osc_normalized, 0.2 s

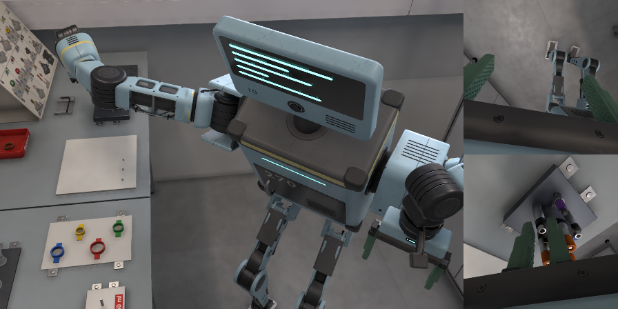R 54 -805 87, -14 16 -98, -98 -18 11, 17. L 319 292 244, 0 0 -100, 0 -100 0, 110. Base. Camera 909 260 951, -65 -38 -66, -53 85 3

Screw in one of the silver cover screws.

[0.013, -0.001, 0.000, 0.069, -0.061, 0.479, 0.57, 0.000, 0.000, 0.000, 0.000, 0.000, 0.000, -1.00, 0.000, 0.000, 0.000]
